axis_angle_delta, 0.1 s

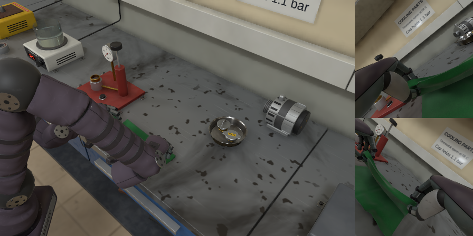R 255 -573 68, 39 -17 -91, 82 -38 42, 0, tips 16 37 140, 21 48 142, 4 43 141, -13 43 136, -28 45 121. L 444 -413 56, 47 -43 -77, -57 52 -64, 0, tips 15 -34 141, 22 -47 142, 4 -44 142, -13 -42 136, -28 -45 121. Camera -406 -609 856, 73 -4 -68, -5 -100 0

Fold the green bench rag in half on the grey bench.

right position: -1.8 1.7 -3.1; rotation: -0.35 -0.83 0.43 4.7; thumb: 0.1 1.2 -0.4; index: -0.2 -0.9 -0.4; middle: 0.0 -0.3 -0.2
left position: -1.0 1.4 -1.8; rotation: -0.59 -0.68 0.43 3.5; thumb: 0.1 -1.2 -0.4; index: -0.2 0.6 -0.3; middle: 0.1 0.4 -0.2; ring: 0.0 0.0 0.0
